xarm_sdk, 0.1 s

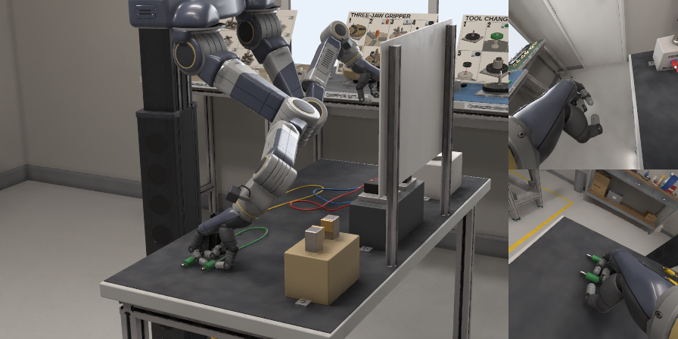R 263 -612 847, -5 -26 -96, -98 20 0, 10, tips 18 29 106, 18 64 107, 7 43 74, -10 41 66, -21 39 59. L 400 305 1002, 8 -25 -97, -95 -31 0, 10, tips 17 -29 107, 18 -65 108, 6 -43 74, -10 -40 66, -21 -39 59. Base. Camera 906 -2071 1519, -34 90 -28, 94 34 -3
right.set_servo_cartesian([263.2, -612.4, 847.1, -179.7, -15.2, -101.5])
right.set_gripper_position(89)
right.move_thumb(18.5, 28.8, 105.9)
right.move_index(17.7, 64.5, 107.1)
right.move_middle(6.6, 43.3, 74.3)
right.move_ring(-9.6, 40.7, 66.1)
right.move_little(-21.1, 39.4, 59.4)
left.set_servo_cartesian([400.2, 305.3, 1002.3, 179.9, -15.0, -71.7])
left.set_gripper_position(90)
left.move_thumb(17.5, -29.0, 106.5)
left.move_index(17.8, -65.0, 107.8)
left.move_middle(6.5, -43.4, 73.8)
left.move_ring(-9.6, -40.1, 65.8)
left.move_little(-21.2, -39.3, 59.2)
base.move(0.0, 0.0, 0.0)

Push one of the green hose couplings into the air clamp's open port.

right.set_servo_cartesian([263.3, -611.7, 844.0, -179.7, -15.0, -101.5])
right.set_gripper_position(66)
right.move_thumb(17.5, 32.8, 106.9)
right.move_index(17.7, 61.5, 108.1)
right.move_middle(6.6, 43.4, 74.4)
right.move_ring(-9.7, 40.8, 66.3)
right.move_little(-20.9, 39.4, 59.4)
left.set_servo_cartesian([400.4, 304.9, 1002.5, 179.9, -14.9, -71.7])
left.set_gripper_position(91)
left.move_thumb(17.6, -29.1, 106.5)
left.move_middle(6.5, -43.6, 73.7)
left.move_ring(-9.7, -40.1, 65.1)
left.move_little(-21.3, -39.5, 58.6)
